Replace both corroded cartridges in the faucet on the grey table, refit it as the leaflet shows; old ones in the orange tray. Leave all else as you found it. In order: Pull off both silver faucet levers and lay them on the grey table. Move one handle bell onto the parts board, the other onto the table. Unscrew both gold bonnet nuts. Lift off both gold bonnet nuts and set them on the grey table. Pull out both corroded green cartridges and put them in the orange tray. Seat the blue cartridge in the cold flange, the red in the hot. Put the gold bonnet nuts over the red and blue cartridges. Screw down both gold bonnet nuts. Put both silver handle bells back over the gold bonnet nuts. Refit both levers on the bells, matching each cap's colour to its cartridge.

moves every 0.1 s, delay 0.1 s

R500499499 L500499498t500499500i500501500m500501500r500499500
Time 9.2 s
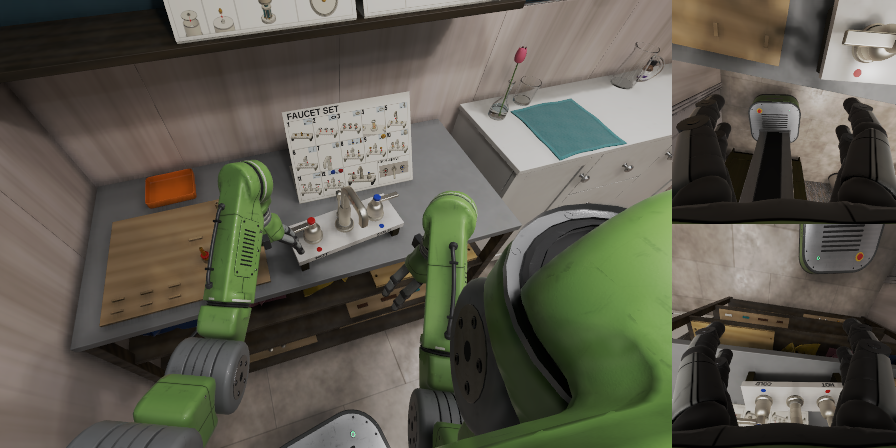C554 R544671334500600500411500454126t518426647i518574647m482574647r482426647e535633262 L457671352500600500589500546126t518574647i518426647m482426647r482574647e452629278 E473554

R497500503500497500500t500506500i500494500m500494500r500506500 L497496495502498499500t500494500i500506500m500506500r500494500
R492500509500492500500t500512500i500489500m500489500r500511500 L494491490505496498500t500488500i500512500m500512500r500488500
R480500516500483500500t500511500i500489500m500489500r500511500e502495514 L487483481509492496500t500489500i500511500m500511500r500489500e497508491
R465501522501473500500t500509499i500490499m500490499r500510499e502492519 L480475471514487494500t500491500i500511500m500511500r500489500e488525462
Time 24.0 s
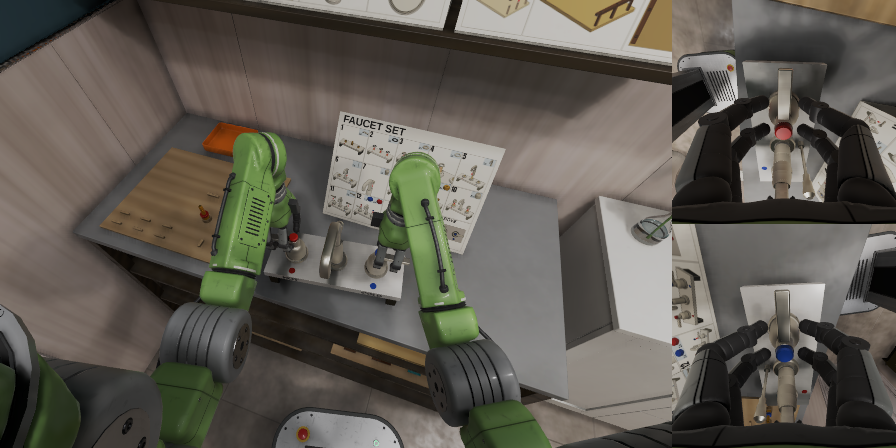C555 R526665346494600500479499402032t518476646i518524646m482524646r482476646e543623273 L467665358506600499519500598030t518522646i518476647m482476647r482524647e454617283 E506555

Rt500504500i500495500m500495500r500505500 Lt500495500i500505500m500505500r500495500e500507503
Rt500504500i500495500m500495500r500505500 Lt500495500i500505500m500505500r500495500
Rt500504500i500495500m500495500r500505500 Lt500495500i500505500m500505500r500495500
Rt500504500i500495500m500500499r500501500 Lt500495500i500505500m500500499r500500499
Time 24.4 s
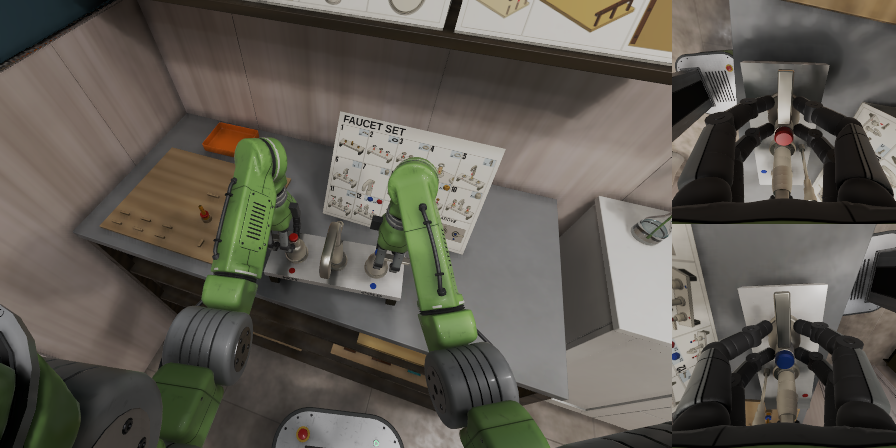C555 R526667346494600501479500402021t518481646i518518647m482519647r482482647e543625272 L467667358506600499519500598018t518516646i518482647m482482647r482519647e454619283 E506555

Rt500504501i500495500m500501500r500499500 Lt500501500i500505500m500500499r500501499
Rt500504501i500495500 Lt500495498i500508497m500510497r500490497
Rt500501500i500498500m500499500r500502500 Lt500483492i500523489m500527489r500473489
Rt500511495i500482492m500482493r500519493 Lt500472484i500536477m500539477r500460477
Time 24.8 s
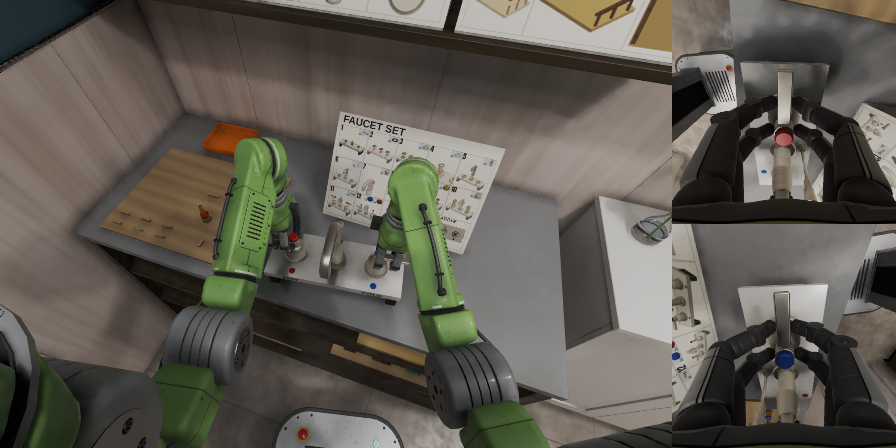C555 R526667346494600501479500402013t518485647i518514647m482519647r482481647e543625272 L467667358506600499519500598012t518514647i518487647m482483646r482518646e454619283 E506555

Rt500522488i500467481m500467483r500534482 Lt500470482i500539473m500542473r500457473
Rt500529482i500458471m500459474r500542473 L500498499500500500500
Rm500460475 Lr500459474
R501497498r500540474 L500497499
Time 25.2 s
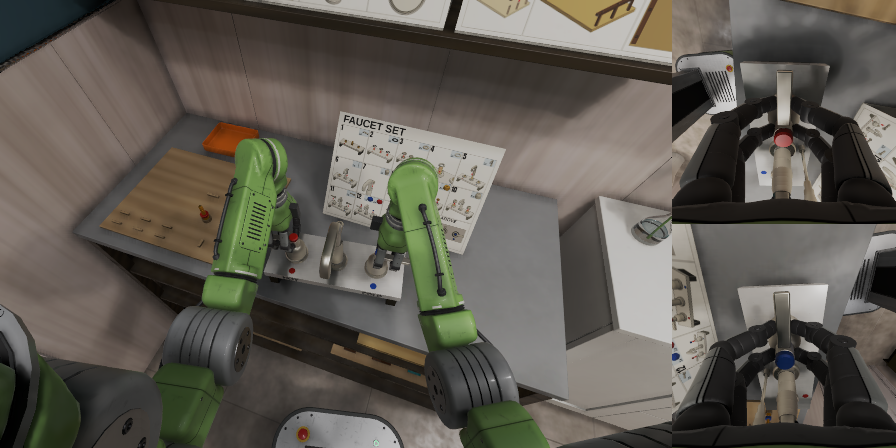C555 R526667346495600501479500402009t518487645i518513646m482516646r482485646e543625272 L467667358505600499519500598009t518512645i518487646m482484646r482516646e454619283 E506555

R501495498t500527484 L500495499
R500490499 L500489499
R501483498 L500482499500499500500
R502473497 L500473501500495500500
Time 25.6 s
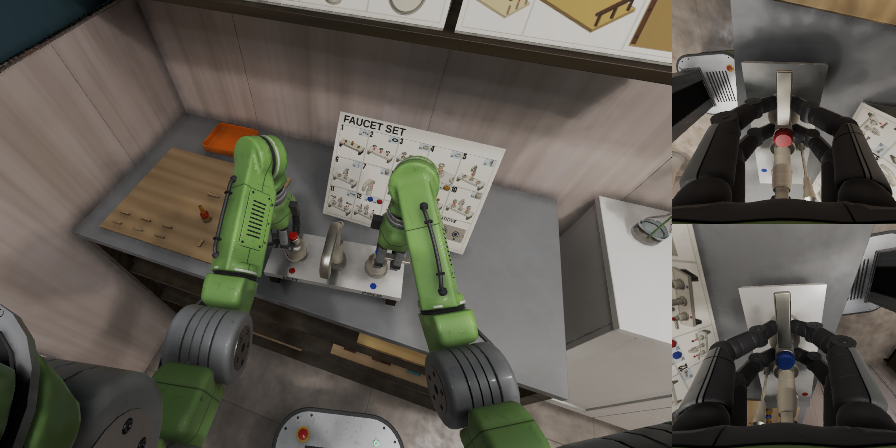C555 R526664346495600501479500402009t518488645i518513646m482516646r482485646e543622272 L467664358506600499519500598009t518512645i518487646m482484646r482516646e454617283 E506555

R505467494 L500468507500489500500
R515473483 L498473524500479500500
R526485473500499501500e510487474 L496485541500470500500
R533504467e512499465 L496502549500465499500e501494526
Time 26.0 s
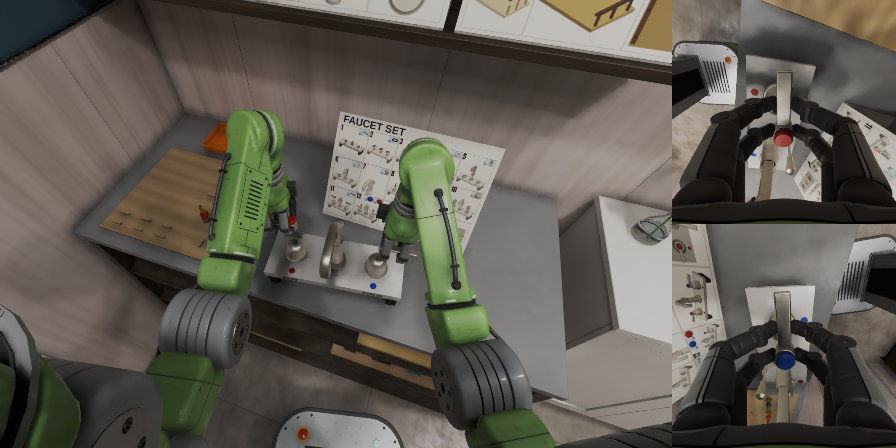C555 R531653342494600502479500402009t518488645i518513646m482516646r482485646e546616267 L467653366506600500496500600009t518512645i518487646m482484646r482516646e455611294 E506555

R534520466 L496516550501464499500
R529534469499500501500 L495530545501463499500
R524542474 L495538539502462500500
R518549480500499500500 L497547529502462500500
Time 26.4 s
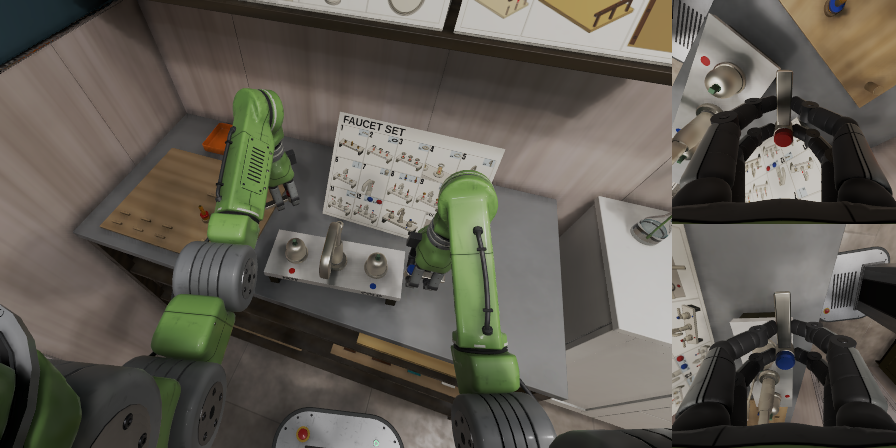C555 R542661330493600502480500402009t518488645i518513646m482516646r482485646e548622255 L464660384506600502451501587009t518512645i518487646m482484646r482516646e454610307 E506555

R513551485500499500500 L498551522503463499500
R509552489 L498554514503463499500
R506549492500500500500 L499552509503465500500
R503540496e500506493 L500544504503472500500e502512503
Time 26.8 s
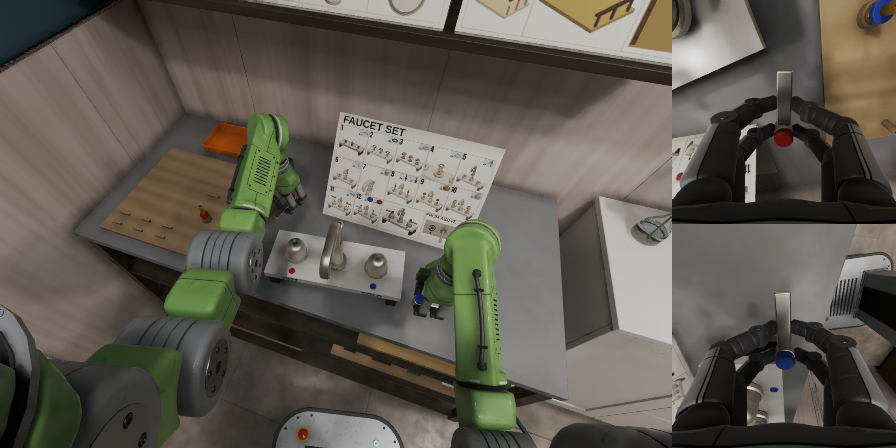C555 R549682323492600501480499402009t518488645i518513646m482516646r482485646e549633246 L463681394504600505413501549009t518512645i518487646m482484646r482516646e455615313 E506555

R501529498501500500500e500498498 L501533501503480500500e502510501
R500519498 L500522498502489500500
R500512498i500459470r500539475 L500513498
L500507498
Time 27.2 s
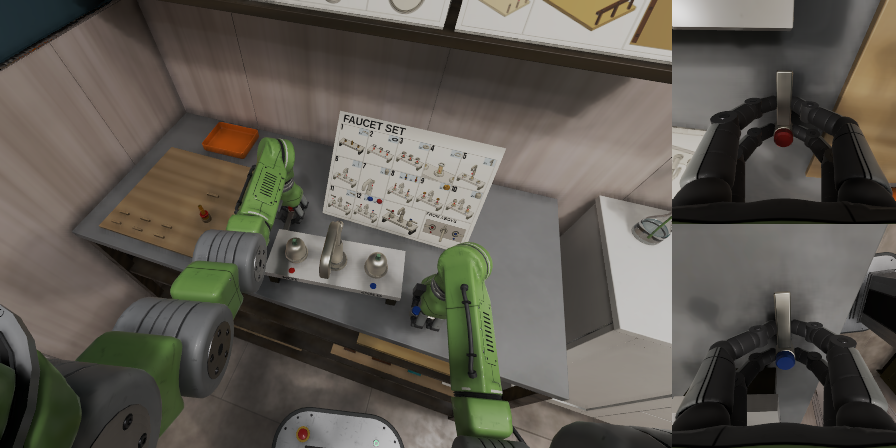C555 R550696322491600501481499402009t518488645i518513646m482516646r482485646e548634244 L463696396501600508402499519009t518512645i518487646m482484646r482516646e456618315 E506555

R500500500e500505501 Le500498501
hold
Ri500459471
R500500499t500521489i500467480m500468483r500531483 Lt500478489i500531482m500533483r500468483
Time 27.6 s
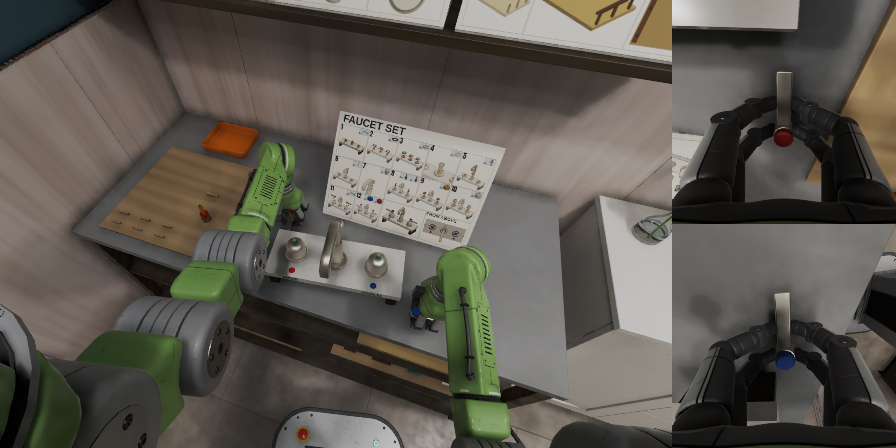C555 R550697323492600502481500402009t518488645i518513646m482516646r482485646e549635244 L463697396501600509402499520009t518512645i518487646m482484646r482516646e456617315 E506555

Rt500507497i500488495m500488496r500512496 Lt500492497i500512496m500512496r500488496
Rt500499500i500501500m500500501r500500501 Lt500501500i500500501m500500501r500500501
Rt500499500m500501500r500499500 Lt500501500i500499500m500499500r500501500
Rt500499500i500501500m500501500r500499500 Lt500501499i500498499m500499499r500501499
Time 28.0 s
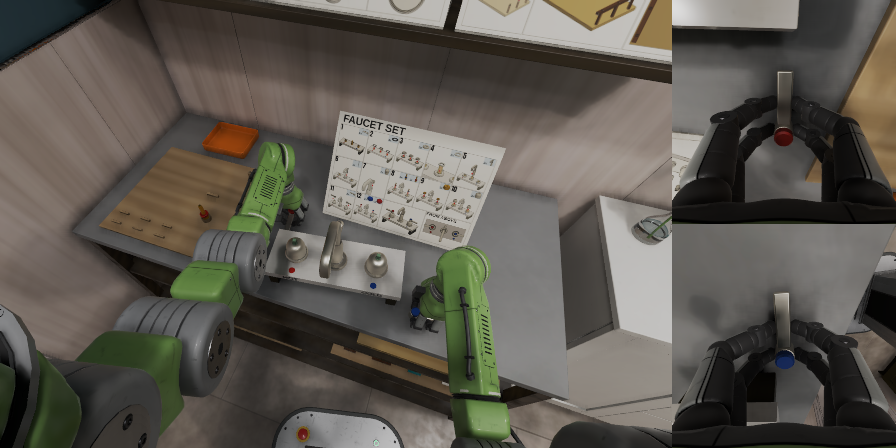C555 R550697323492600502481500402013t518485646i518514646m482518647r482483647e549635245 L463697396501600509402499520013t518515646i518486647m482482647r482518647e456617315 E506555

Rt500499500i500502500m500502499r500499499 Lt500501499i500498499m500499499r500501499
Rt500495500i500507500m500505499r500495499 Lt500505500i500493500m500495500r500505500
Rt500487500i500516500m500512500r500488499 Lt500512501i500487501m500488500r500512500
R499498499t500483500i500523499m500516500r500484500 L500498499t500516501i500483501m500485500r500515500
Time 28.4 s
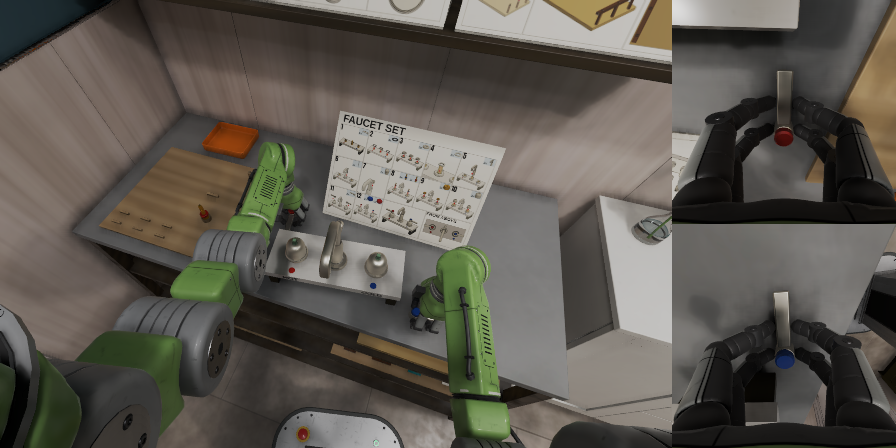C555 R550697323492600501481500402026t518478646i518521646m482524646r482478646e549635244 L463697396501600509402499520026t518521646i518479646m482477647r482523647e456617315 E506555

R499490499t500484501i500526499m500515501r500485501 L500490498t500516500i500484500m500485500r500515500
R500480499500501500500i500513499m500509500 L500479498500501500500t500511500i500488500m500491500r500509500
R499465500500506499500i500502501r500495500 L501463496499507500500i500494500
R496453502500513499500i500496501m500501500 L501450493498514500500e499497496
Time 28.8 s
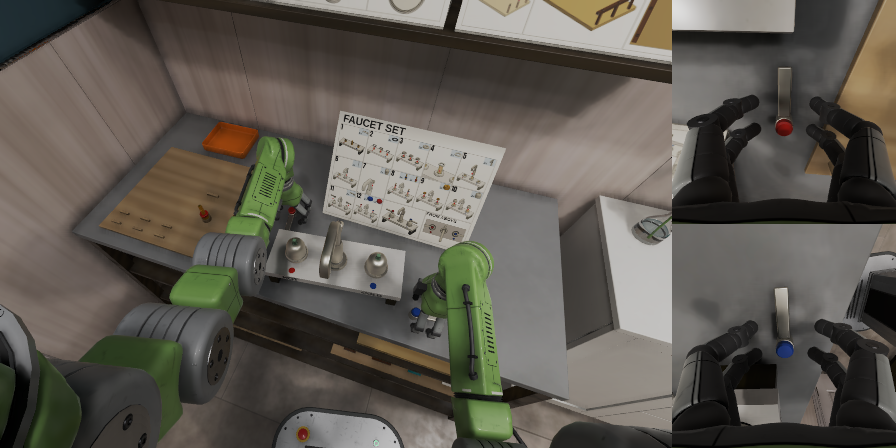C555 R549691322492600502479500402063t518463647i518542645m482537647r482464647e549634244 L463691395501600509402499521057t518537646i518463647m482463647r482537647e456618314 E506555

R490447508499519498500 L503444484498519501500
R483447514498523498500 L505447474497522501500
R474453522498524498500 L508455463496523501500
R467461529498524498500 L510463454496524502500
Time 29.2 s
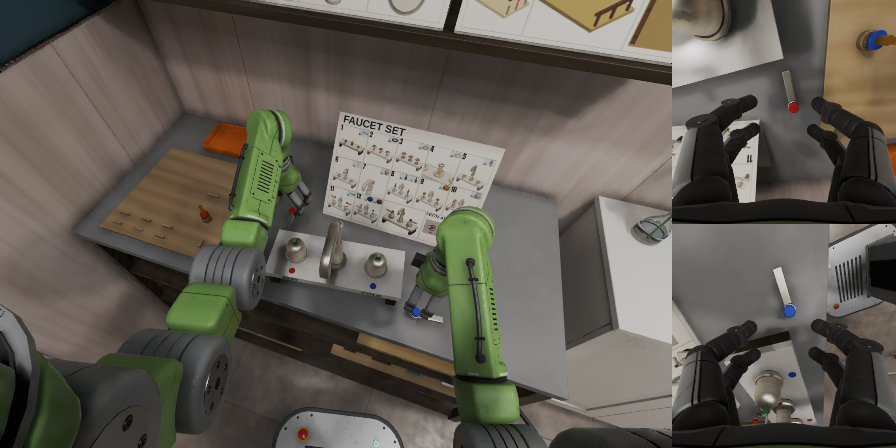C555 R542668329496600503448500415059t518463647i518538646m482538647r482462647e548623252 L465667385502600506414499552059t518538646i518462647m482463647r482537647e456619306 E506555

R461473534498524498500 L511475447496524502500
R459483536498523499500 L512485444496524502500
R463496532499520499500 L511497449496521502500
R471506525500517499500 L509507459497517502500
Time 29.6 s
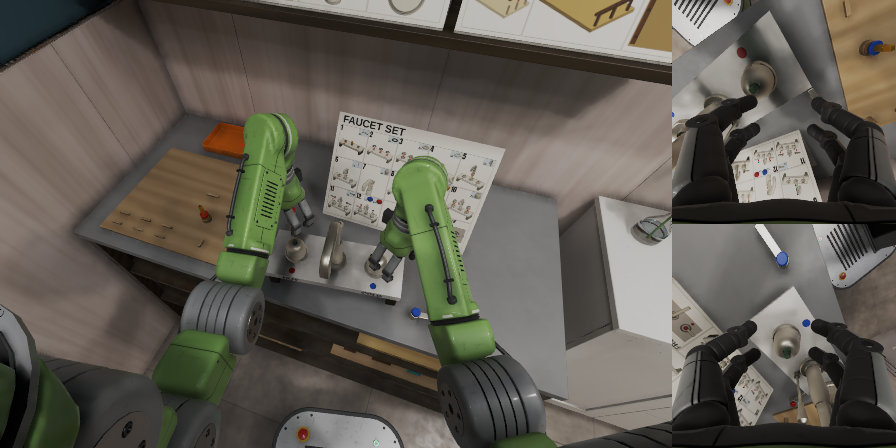C555 R526661344500600500423500436059t518463647i518538646m482538647r482462647e542614270 L470660363501600502436499577059t518538646i518462647m482463647r482537647e457621289 E506555

R484512513500510500500 L505513476498510501500
R495513505501504501500 L502514490498505501500
R500509500501501501500 L501509497
hold
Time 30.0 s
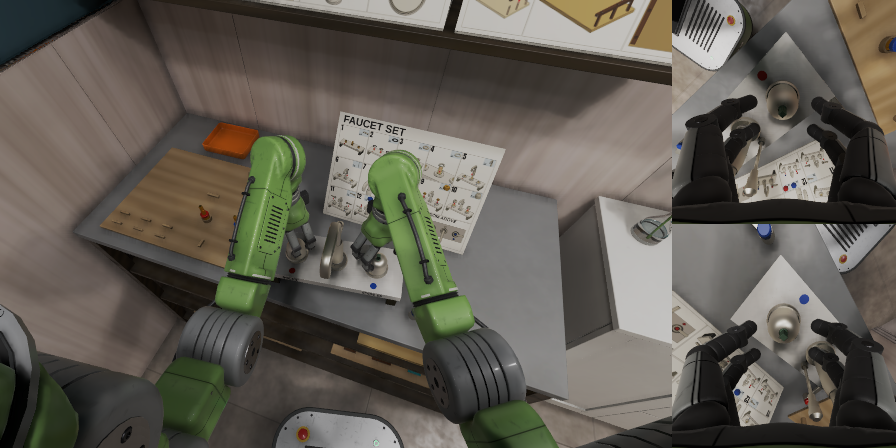C555 R522665347500600500417500444059t518463647i518538646m482538647r482462647e541614274 L472665357500600501444499583059t518538646i518462647m482463647r482537647e457623284 E506555

hold
R500500499
R500501499t500503499i500497500m500497500r500503500 L500501499t500497500i500503500m500503500r500497500
R500507499t500506499i500495500m500495500r500505500 L500507499t500495500i500505500m500505500r500495500
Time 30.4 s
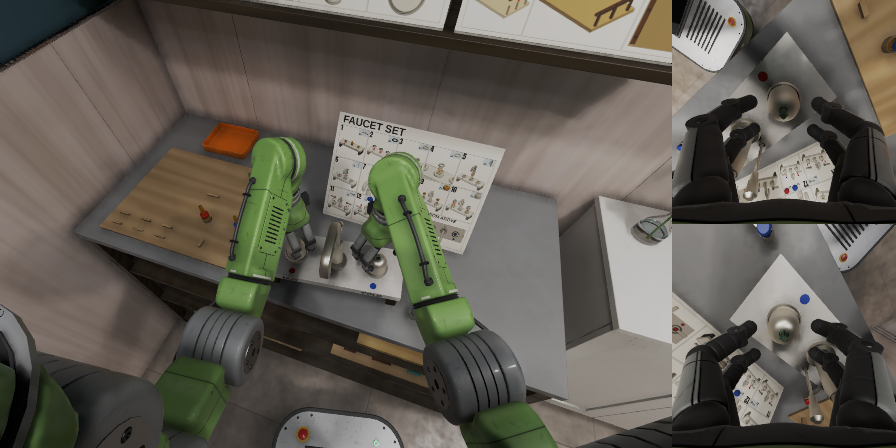C555 R522665347500600500417500444059t518463647i518538646m482538647r482462647e541615273 L472665357499600500444500583059t518537646i518462647m482463647r482537647e457623284 E506555

R501514499t500505500i500495500m500495500r500505500 L501513499t500495500i500505500m500505500r500495500
R501520499t500505500i500495500m500495500r500505500 L501519499t500495500i500505500m500505500r500495500
R501522499t500505500i500495500m500495500r500505500 L500522499500500499500t500495500i500505500m500505500r500495500
R501519499t500505500i500495500m500495500r500505500 L500519498t500495500i500505500m500505500r500495500
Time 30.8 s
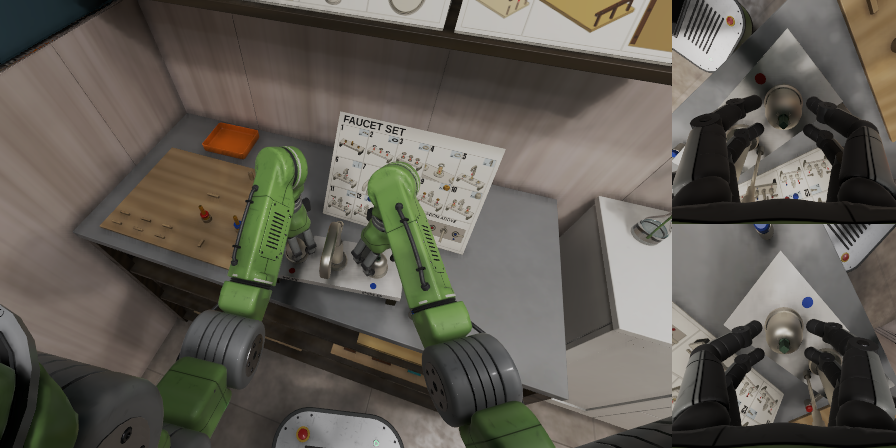C555 R522674347500600500417500444045t518470646i518531647m482531647r482469647e541618273 L472673357500600500444500583046t518530647i518469647m482469647r482531647e457627283 E506555

R500512499t500505500i500495500m500495500r500505500 L500512499t500495500i500506500m500505500r500495500
R500506498t500505500i500495500m500495500r500505500 L500505499t500495500i500506500m500505500r500495500
Rt500505500i500495500m500495500r500505500 Lt500495500i500506500m500505500r500495500
Rt500505500i500495500m500495500r500505500 Lt500495500i500506500m500505500r500495500
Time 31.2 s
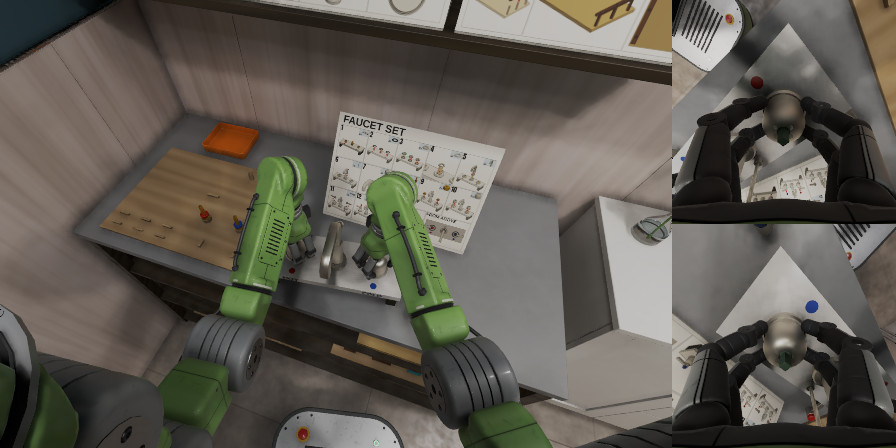C555 R522677347500600500417500444033t518477647i518526647m482526647r482475647e541620272 L472677357500600500444500583033t518524647i518476647m482475647r482525647e457629283 E506555

Rt500499500i500495500m500498500r500505500 Lt500499500i500506500m500501500r500495500
Rt500501500i500499500r500501500 L500500499t500496499i500507498m500507498r500494498
Rt500508498i500490497m500489497r500510497 Lt500489496i500516494m500516494r500484494
Rt500515495i500481493m500480493r500519493 Lt500483493i500524489m500525490r500476490
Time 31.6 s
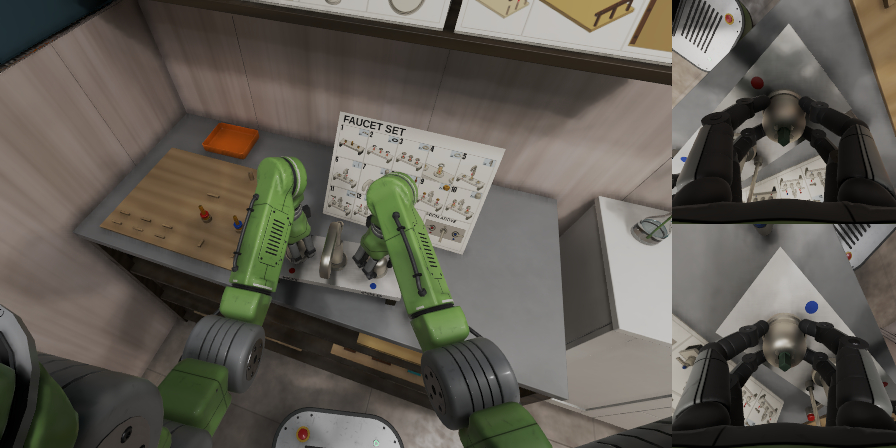C555 R522677347500600500417500444032t518477647i518524647m482525647r482476647e541620272 L472677357500600500444500583030t518523647i518477647m482476647r482524647e457629283 E506555

Rt500518493i500475490m500474490r500525490 Lt500483493i500525489m500525490r500475490
Li500524490m500524491
hold
R500497499 L500498499
R500495499 L500495499
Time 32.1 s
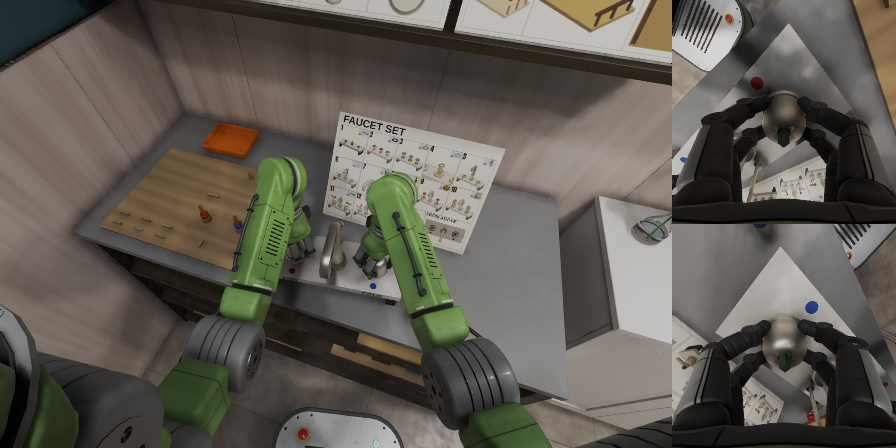C555 R522677347500600500417500444027t519479646i518523646m482523646r482478646e541620272 L472677357500600500444500583027t519522646i518479646m482478646r482523646e457629283 E506555

R500489499 L500487499
R500481499 L500478499
R500467499 L500465499
R501458498500501500500e499484505 L499457499500501500500e501487505
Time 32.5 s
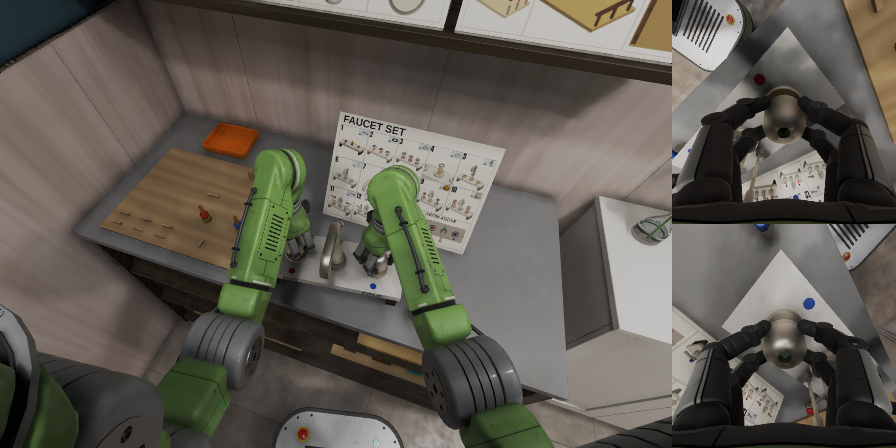C555 R522669347500600500417500444027t519479646i518523646m482523646r482478646e541616272 L472668357500600500444500583027t519522646i518479646m482478646r482523646e457625283 E506555

R509460498500504500500 L488460501500505500500
R519468497500508500500 L475469505499509500500
R536479495499513500500 L457481508499513501500
R551491493499516500500 L445491511500516501500
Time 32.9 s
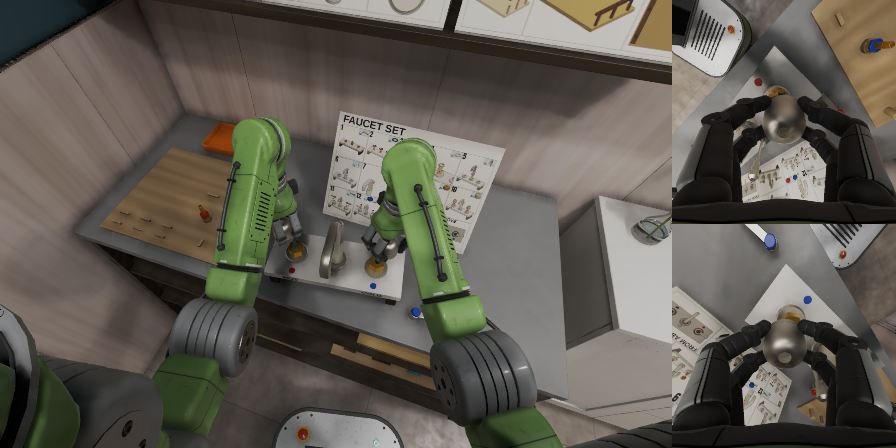C555 R530655346499600501411500454027t519479646i518523646m482523646r482478646e543610272 L461655359500600500455500589027t519522646i518479646m482478646r482523646e454617287 E506555

R557504491499518499500 L440501512500517500500
R557513491500518499500 L439508512500517500500
R553523492500518499500e514520494 L441517511500517501500e480485506
R548532493500517499500e512522496 L443525510501517501500e481487506
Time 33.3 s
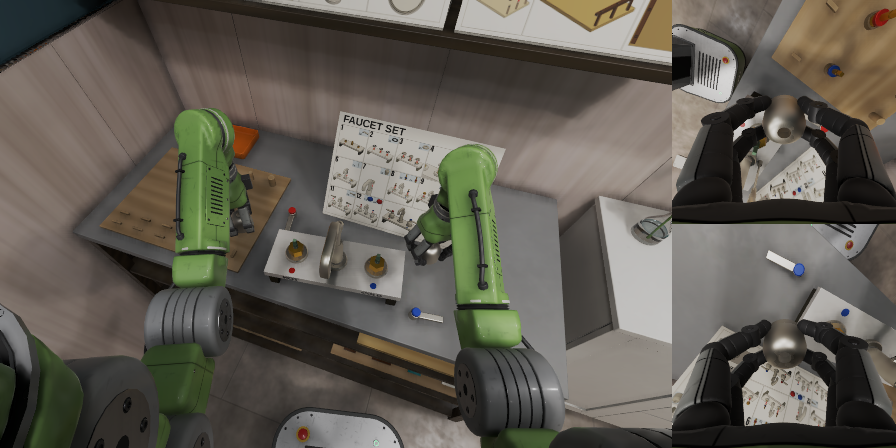C555 R554661343499600500402499479027t519479646i518523646m482523646r482478646e550615268 L435659364500600499479501598027t519521646i518479646m482478646r482523646e445614290 E506555

R541541494500517499500e506510498 L449533510502516500500e482503508
R534548494500517500500e504501497 L456542508501517501500e483515510
R525551496501518499500 L465549507501517501500
R517552497501517499500 L475553504502516501500
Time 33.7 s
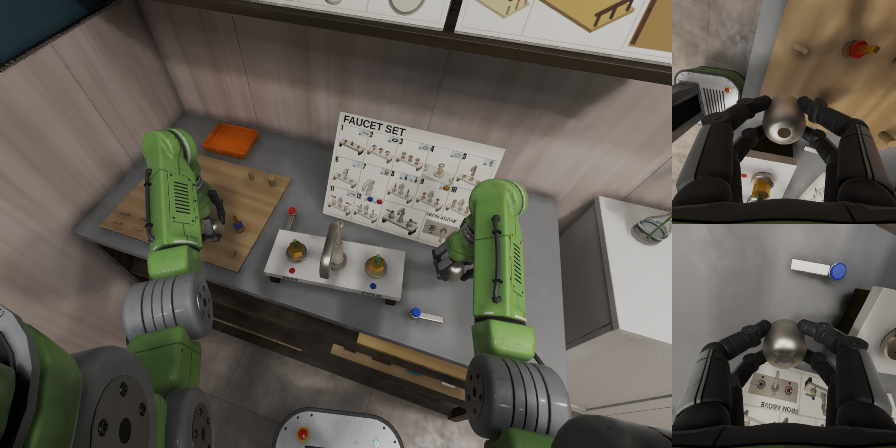C555 R568677342499600499400499501027t519479646i518522646m482523646r482478646e553617266 L418673368501600498501502600027t519521646i518479646m482478646r482523646e439615294 E506555

R509545498501513499500 L485548502502513501500
R504534498501509499500 L494538500502510501500
R501523499501505499500 L499526499502506501500
R500514499 L501516499
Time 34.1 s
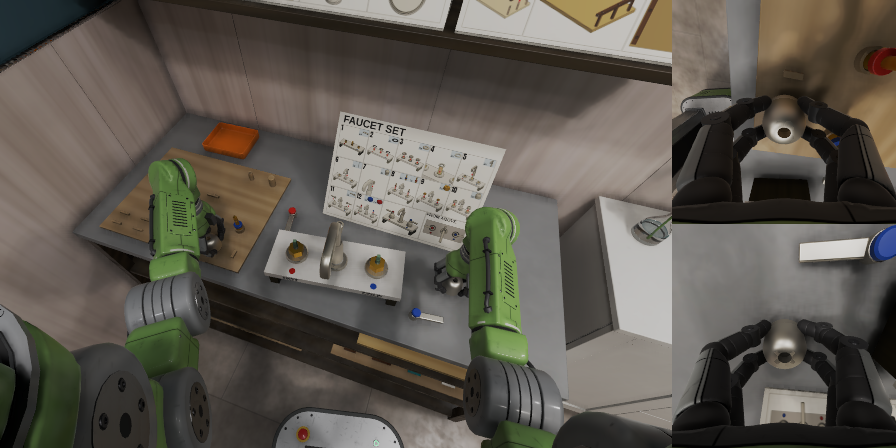C555 R572695341500600499402500518027t519479646i518522646m482523646r482478646e554622266 L412692368500600499519501598027t519521646i518479646m482478646r482523646e436620296 E506555

R499506499 L502507499501500500500
hold
R500499499
hold
hold
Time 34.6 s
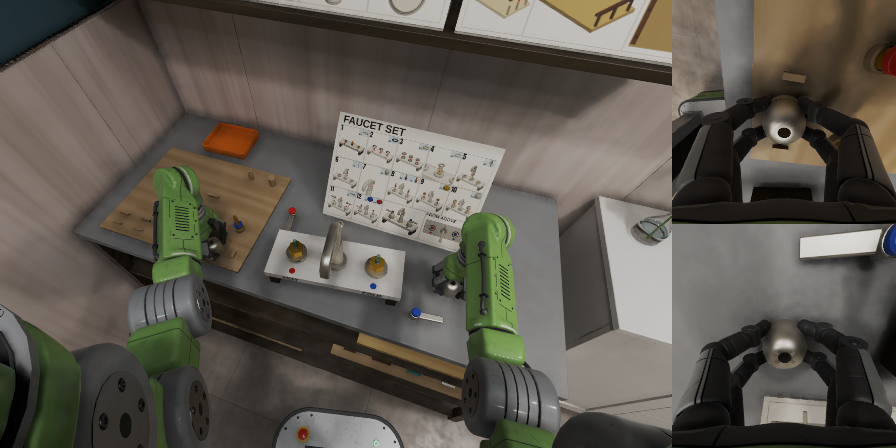C555 R571698341500600500402500519027t519479646i518522646m482523646r482478646e554624267 L412695369500600500519500598027t519521646i518479646m482478646r482523646e436622296 E506555

L500499499
R500500499500501500500t500508497i500488496m500487496r500512496 L500500499t500492497i500512496m500512496r500487496
Rt500499500i500499500m500499500r500501500 L500500499500501500500t500501500i500501500m500501500r500499500
R500499499i500501500m500501500r500499500 Li500499500m500499500r500501500
Rt500499500i500501500m500501500r500499500 L500500499500500500500t500501500i500499500m500499500r500501500
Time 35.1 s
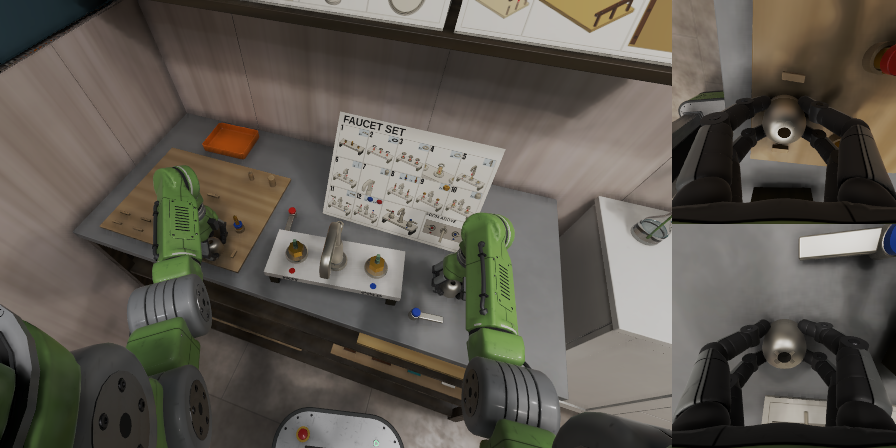C555 R571698341500600500402500520030t519478646i518524646m482524647r482477647e554624267 L412695369500600500520500598030t519523646i518477647m482477646r482524646e436622296 E506555

Rt500499500i500502500m500502500r500499500 Lt500501500i500498500m500498500r500501500
Rt500498500i500502500m500502500r500498500 Lt500502500i500498500m500498500r500502500
Rt499490500i500509500m500509500r500491500 Lt499509500i500490500m500491500r500508500
Rt499490500i500508500m500507500 Lt499509500i500491500m500492500r500509500
R500496499t499493500i500505500r500494500 L501494499t500506500i500494500r500506500
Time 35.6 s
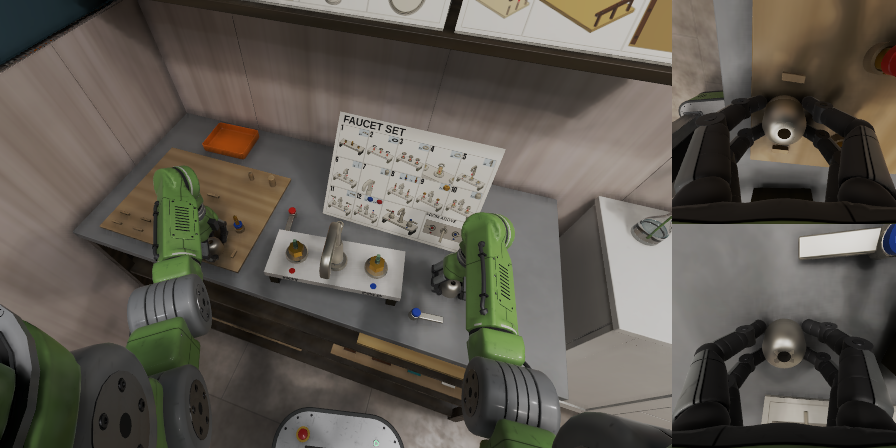C555 R571698341500600500402500520047t519469647i518531647m482531647r482469647e554624267 L412695369500600500520500598046t518531646i518469647m482469646r482531647e436622296 E506555

R500490499t500498500 L501487499m500498500r500502500
R500479499 L501475499500502500500
R500467499500502500500 L503462498500506500500
R496457500500505500500 L510453497500512500500
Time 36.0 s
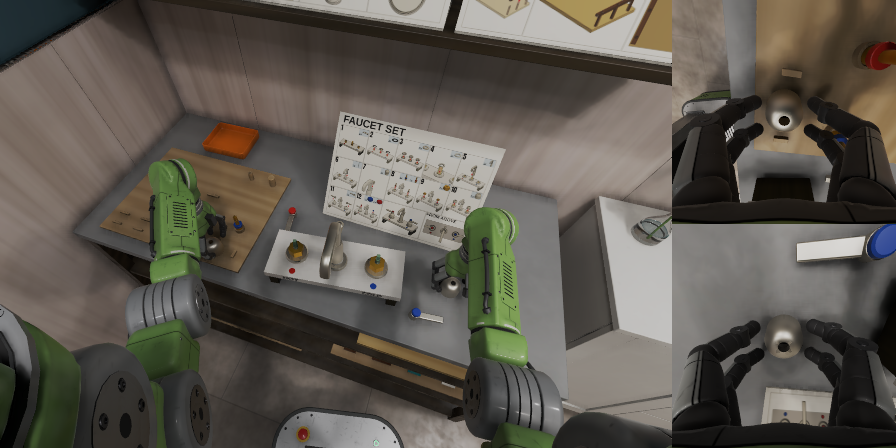C555 R571692341500600500402500520050t518467647i518533647m482533647r482467647e554622266 L412688369500600500522500598050t519533646i518467647m482467646r482533647e436621295 E506555

R488453500500509500500 L522452494499519500500
R478455501500512501500e495484502 L534457492499523500500e506489500
R470460503499512501500e494491505 L543465490499523500500
R462467505499512500500 L550474489500523500500
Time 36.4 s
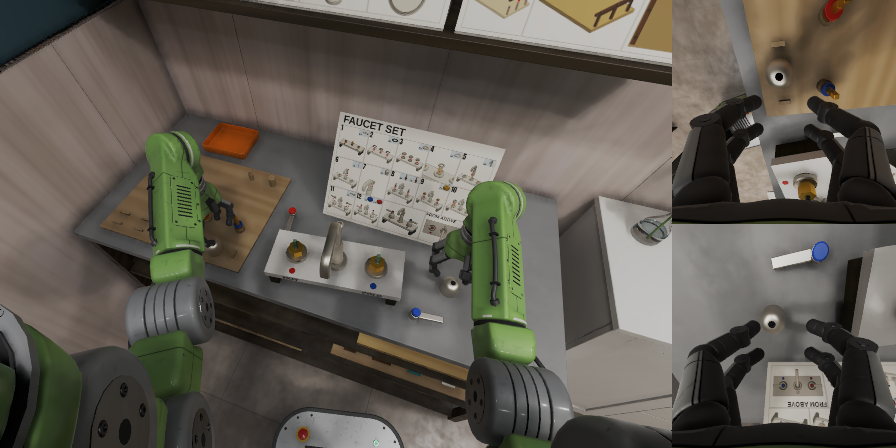C555 R562671342500600501406500535050t519467647i518533647m482533647r482467647e552616266 L425668366500600501552500586050t519533646i518467647m482467646r482533647e442616291 E506555

R456474506500512500500e490496508 L553481489499524500500
R452481505500512501500e489502510 L555486488499524499500
R450486505499512501500 L556490487499523499500
R449491506499512501500 L556494487499523500500
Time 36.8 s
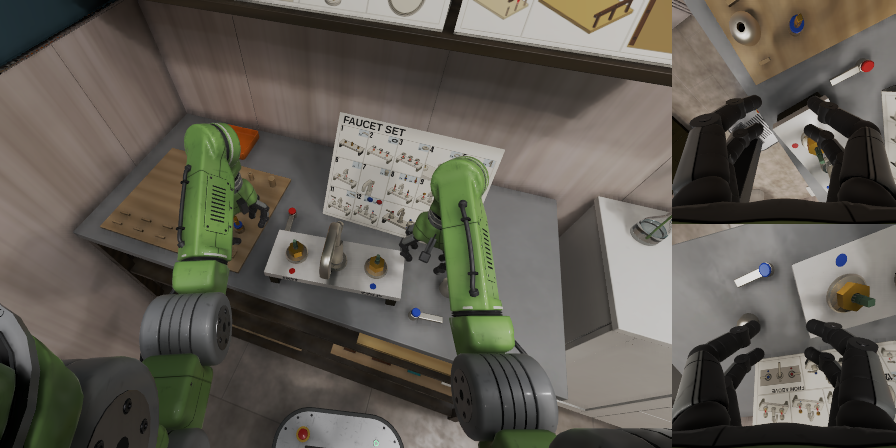C555 R545663345501600501413500549050t519467647i518533647m482533647r482467647e548615268 L445662362500600501575500566050t519533646i518467647m482467646r482533647e448614287 E506555

R450497505500512501500 L555498488499523499500
R457502505500511501500 L549503489499521499500
R467508503500508501500 L539508491500517499500
R480511502501505501500 L526511493500512499500
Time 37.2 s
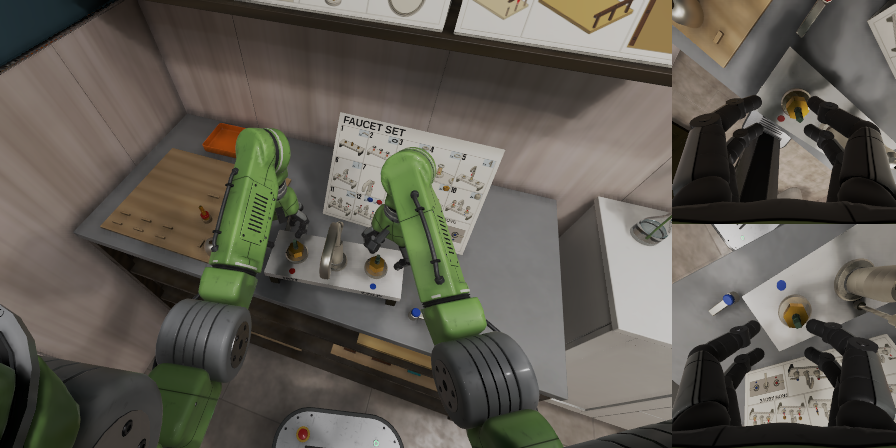C555 R526663347501600500423501563050t519467647i518533647m482533647r482467647e542611272 L467662358499600500592501540050t519533646i518467647m482467646r482533647e455613283 E506555

R491512500 L512512496
R499509499 L503509498
hold
R500500499 L500500499
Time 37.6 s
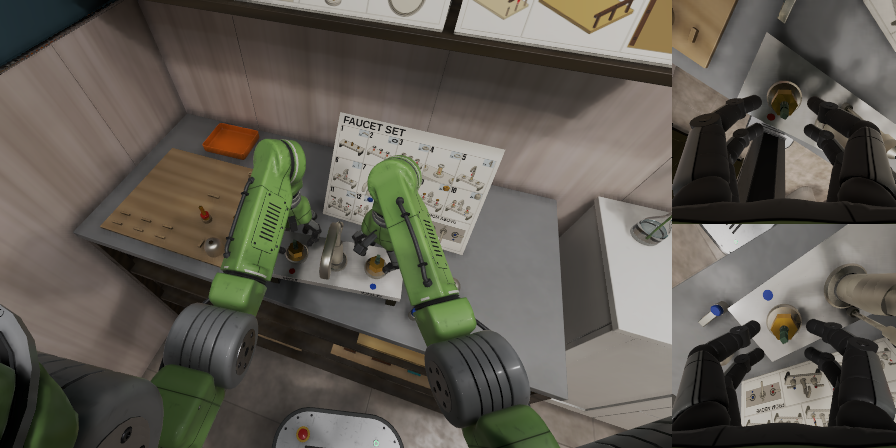C555 R522667347500600500424500565050t519467647i518533647m482533647r482467647e541613272 L472667357500600500595500533050t519533646i518467647m482467646r482533647e457615282 E506555

R500499499500500500500
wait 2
R500505499t500505500i500495500m500495500r500505500 L500506499t499496500i500505500m500505500r500495500
R500512498 L500513499
R500518498t500505500i500495500m500495500r500505500 L500518499t500496500i500505500r500495500
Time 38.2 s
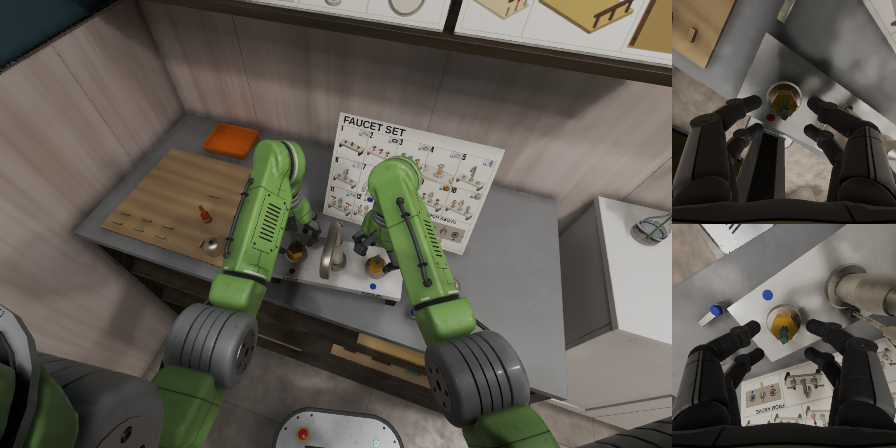C555 R522668347500600500424500566048t519468647i518532647m482532647r482468647e541613273 L472668357500600500595500533048t519532646i518468647m482468646r482532647e456616282 E506555

R500520499500501500500t500505500i500495500m500495500r500505500 L500519500t500496500i500505500m500505500r500495500
R500516499t500505500i500495500m500495500r500505500 L500517499t500496500i500505500r500495500
R500511499t500505500i500495500m500495500r500505500 L500511499t500496500i500505500m500505500r500495500
Rt500505500i500495500m500495500r500505500 L500505499t500496500i500505500m500504500r500495500
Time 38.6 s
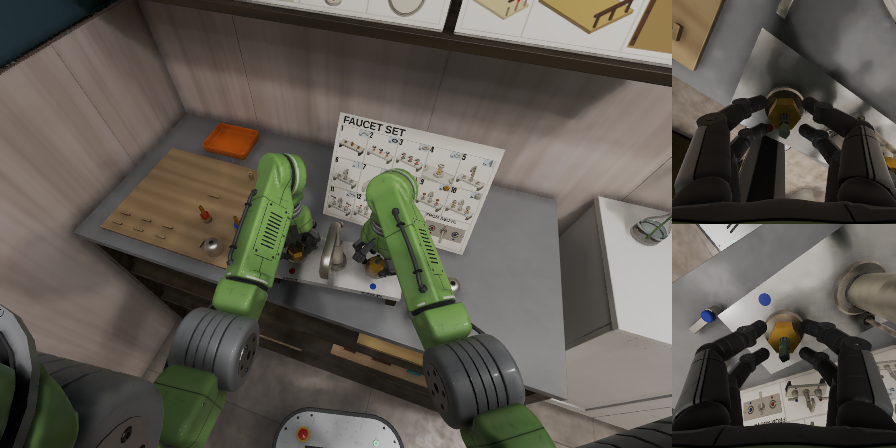C555 R522676347500600500425500566034t519475647i518525647m482526647r482474647e541617272 L472676357500600500595500533036t518526646i518475647m482474646r482526647e456620282 E506555

Rt500505500i500495500m500495500r500505500 Lt500496500i500505500m500504500r500495500
Rt500505500i500495500m500495500r500505500 Lt500496500i500505500m500504500r500495500
Rt500505500i500495500m500495500r500505500 Lt500496500i500505500m500504500r500495500
R500500499t500505500i500495500m500495500r500505500 Lt500496500i500505500m500504500r500495500
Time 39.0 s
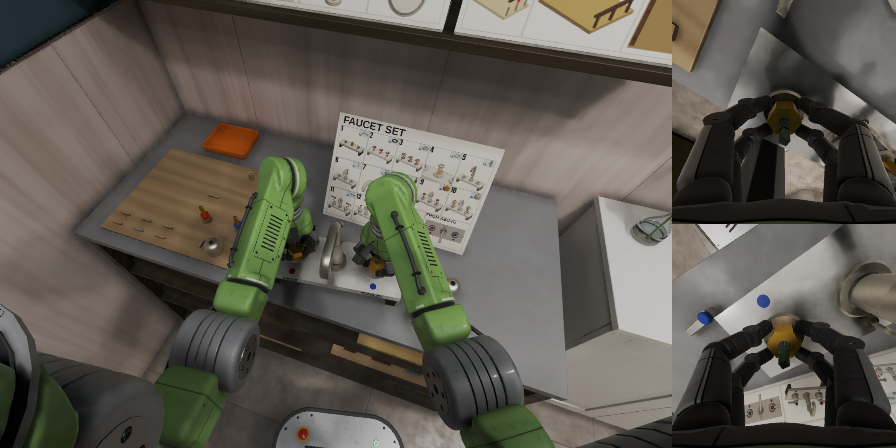C555 R522677347500600500425500566022t519481647i518519647m482520647r482480647e541617272 L472677357500600500595500533025t518521646i518480647m482479646r482520647e456620282 E506555

Rt500505500i500495500m500495500r500505500 Lt500496500i500505500m500504500r500495500
Rt500501500i500499500m500499500r500501500 Lt500496501i500506500m500504501r500500499
Rt500506497i500491496m500491496r500509496 Lt500496500i500501499m500504500r500500499
Rt500512495i500483493m500483493r500517493 Lt500498499i500505498m500504499r500494498
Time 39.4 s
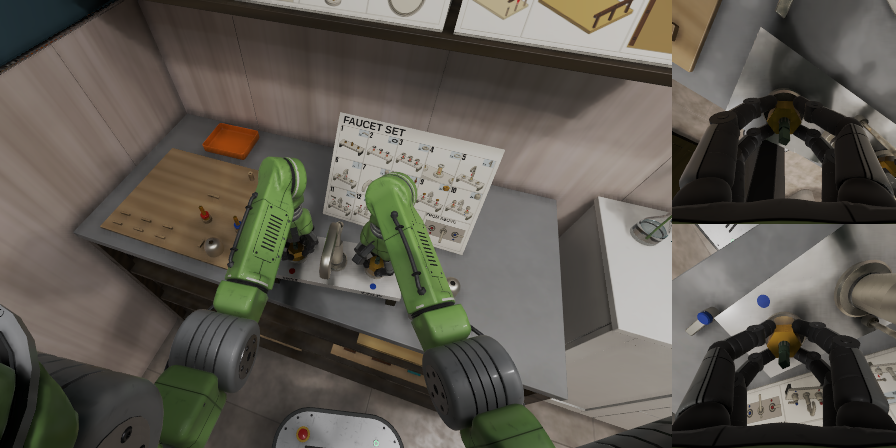C555 R522677347500600500425500566017t519484647i518517647m482517647r482483647e541617272 L472677357500600500594500533016t518517647i518484648m482483647r482518647e456620282 E506555

R500500499500498500500t500515493i500478490m500478490r500522490 L500500499500499500500t500493496i500513494m500511495r500485495
R500499499500490500500t500510496i500485494m500485494r500514494 L500500499500491500500t500490496i500517493m500515494r500482494
R500499499500480500500 L500499499500481500500m500514494
R500499499500465500500 L500499499500467500500m500515494
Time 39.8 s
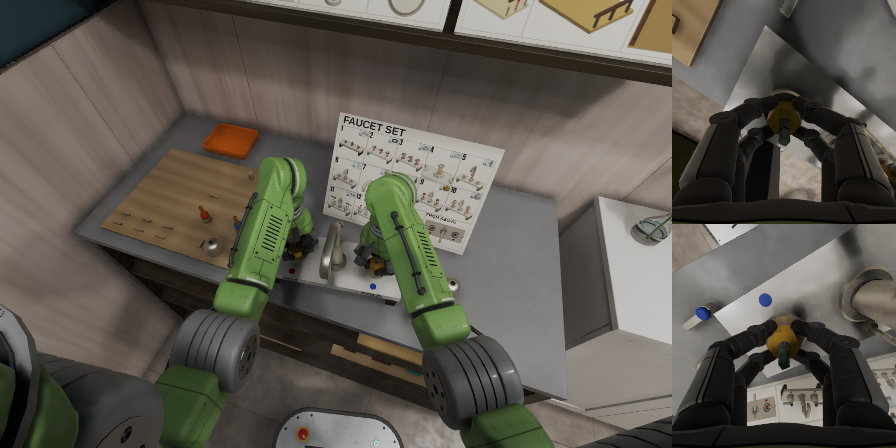C555 R522677347500600500416500554014t519486646i518515646m482515646r482485646e541618272 L472677357500600500589500545014t518516646i518486646m482484646r482515646e456621282 E506555

R500499499500453500500 L500499499500456500500t500490496i500516494
R500499499500448500500t499510496i500484494m500485494r500516494 L500499499500451501500i500518493m500517493r500483493
R500499499500448500500t499512495i500482492m500483492r500518492 L500499499500450501500t500488495i500520492m500519492r500481492
R500499499500448500500t499513494i500480491m500481491r500520491 L500499499501450500500t500487494i500521490m500520490r500479491
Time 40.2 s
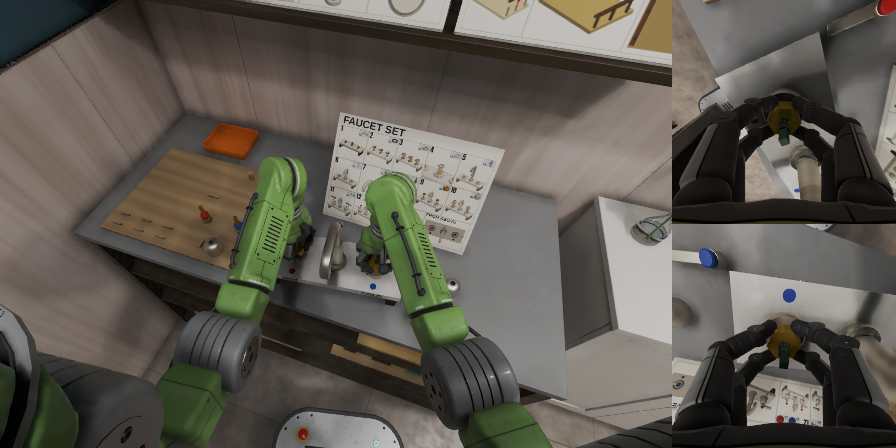C555 R522677347500600500400500494014t519486646i518515646m482515646r482485646e541620272 L472677357500600500548500588014t519515646i518486647m482484646r482515646e456623282 E506555

R500499499500447500500t500514494i500479491m500479491r500521491 L500499499501450500500
R500499499500447500500m500480491 L500499499500450500500
R500499499500448500500 L500499499500450500500
R500499499500448500500 L500499500500450500500
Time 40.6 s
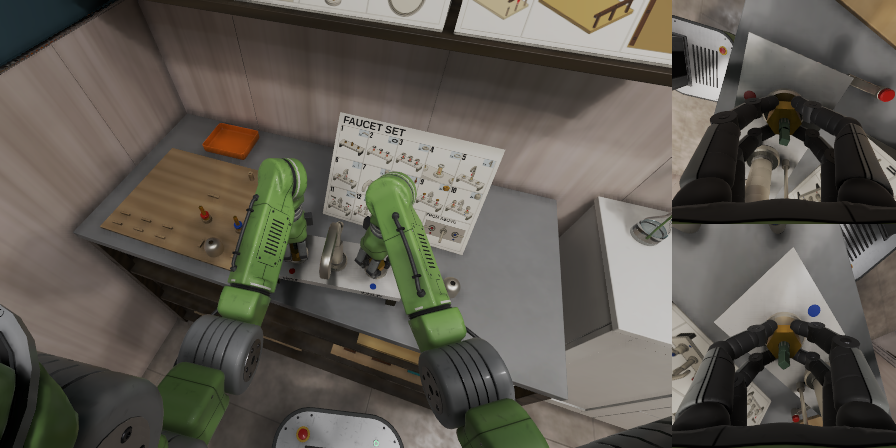C555 R522677347500600500440500420013t519486646i518515646m482515646r482485646e541623273 L472677357500600500467500595013t519515646i518486646m482485646r482515646e456627282 E506555

R500499498500447500500e500512501 L500499500500450500500e500497502
R500499499500447500500 L500498500500450500500
R500499499500447500500 L500498499500450500500
R500499499500448500500 L500499500500451500500
